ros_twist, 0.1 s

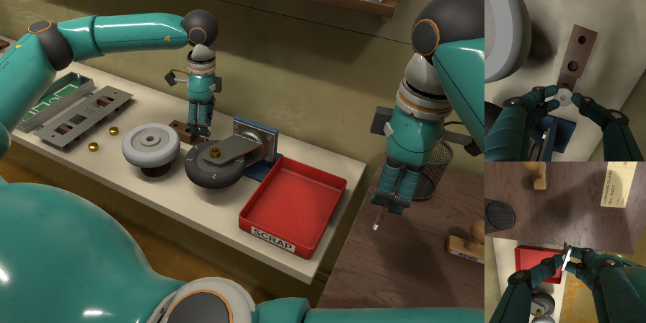R 391 -318 227, 1 1 -100, -98 -21 -1, 2, tips 0 -11 145, 12 13 147, -12 4 145. L 553 113 56, -5 -1 -100, 96 29 -5, 17, tips 0 18 145, 12 -19 146, -12 -15 146. Base. Camera -20 -330 624, 63 37 -69, 52 -86 1

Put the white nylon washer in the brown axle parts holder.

right_twist: {linear: {x: 0.000, y: 0.000, z: 0.000}, angular: {x: 0.00, y: 0.00, z: 0.00}}
right_gripper: {position: 0.000}
right_thumb: {thumb_x: 0.000, thumb_y: 0.000, thumb_z: 0.000}
right_index: {index_x: 0.000, index_y: 0.000, index_z: 0.000}
right_middle: {middle_x: 0.000, middle_y: 0.000, middle_z: 0.000}
left_twist: {linear: {x: 0.000, y: 0.002, z: -0.028}, angular: {x: 0.00, y: 0.00, z: 0.00}}
left_gripper: {position: 0.003}
left_thumb: {thumb_x: 0.000, thumb_y: 0.000, thumb_z: 0.000}
left_index: {index_x: 0.000, index_y: 0.000, index_z: 0.000}
left_middle: {middle_x: 0.000, middle_y: 0.000, middle_z: 0.000}
cmd_vel: {linear: {x: 0.000, y: 0.000}, angular: {z: 0.00}}
